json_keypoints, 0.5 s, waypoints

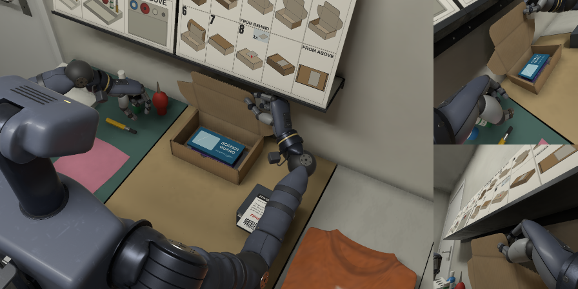R 648 -82 236, 20 96 -17, 56 2 83, 0, tips 25 46 121, 16 56 126, 7 45 62, -10 43 56, -22 42 51. L 539 218 134, 3 -20 -98, -86 49 -13, 12, tips 15 -27 124, 15 -66 125, 7 -43 74, -10 -40 66, -21 -39 60. Base. Camera -189 -482 1135, 56 34 -76, 50 -87 -2
{"right": {"points": [623.1, -197.9, 255.9, 642.1, -82.4, 227.7, 653.3, -81.9, 244.3], "thumb": [24.9, 46.0, 121.0], "index": [16.1, 55.9, 125.9], "middle": [6.6, 45.0, 62.2], "ring": [-9.9, 43.0, 55.7], "little": [-21.7, 41.6, 50.9]}, "left": {"points": [535.2, 241.7, 251.1, 525.0, 226.3, 131.5, 552.9, 210.3, 135.5], "thumb": [14.9, -27.4, 124.2], "index": [15.5, -66.1, 125.5], "middle": [6.6, -43.3, 73.9], "ring": [-9.9, -40.3, 66.2], "little": [-21.1, -39.2, 59.6]}, "base": [0.0, 0.0, 0.000]}

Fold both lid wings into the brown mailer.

{"right": {"points": [628.1, -198.2, 257.9, 646.0, -82.8, 228.1, 659.1, -82.2, 247.5], "thumb": [20.3, 34.1, 122.6], "index": [14.9, 63.6, 124.8], "middle": [6.6, 45.0, 64.2], "ring": [-9.9, 42.0, 57.2], "little": [-21.0, 40.8, 51.6]}, "left": {"points": [537.4, 250.9, 263.3, 534.1, 201.3, 153.2, 555.6, 188.3, 161.6], "thumb": [15.1, -31.8, 123.4], "index": [15.2, -60.8, 124.7], "middle": [5.6, -43.3, 73.5], "ring": [-9.9, -40.3, 64.5], "little": [-21.0, -39.3, 58.6]}}
